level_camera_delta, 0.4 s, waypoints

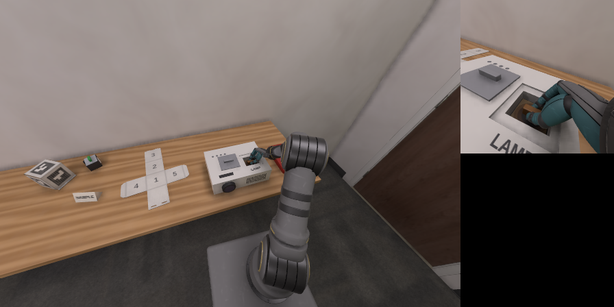R 110 612 537, -52 84 -15, -29 -1 96, 1, tips 13 29 104, 13 49 106, 6 37 58. Base. Camera 695, 0 72 70, 100 0 0

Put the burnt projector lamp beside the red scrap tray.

R500480500500500500499t500509497i502489496m500500496
